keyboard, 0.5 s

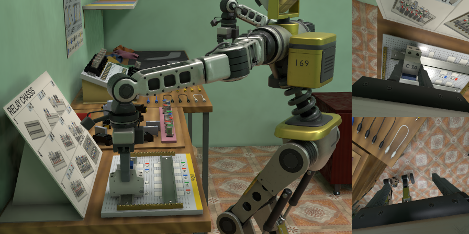R 221 311 2020, 0 100 0, 57 0 82, 110. L -123 442 1043, 0 100 1, -5 -1 100, 36. Base. Camera 515, 0 28 96, 100 1 0

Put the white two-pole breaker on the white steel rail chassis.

L> r2 z15
